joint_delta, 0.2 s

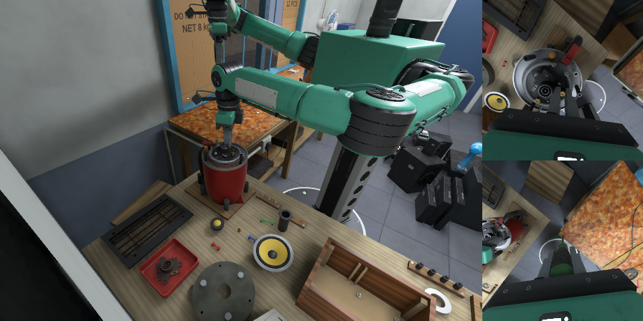R joints 115 57 -88 110 111 -106 -109, 499 -296 401, 0 0 -100, -26 -97 0, 29. L joints 94 13 -92 89 -86 89 -143, 583 -31 215, 0 0 -100, -62 -78 0, 9. Torso joints 604. Base. Camera 837 516 602, -39 -69 -61, -88 46 4

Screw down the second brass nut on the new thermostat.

R500500500500500500500471 L500501500501501501500491 B500500500
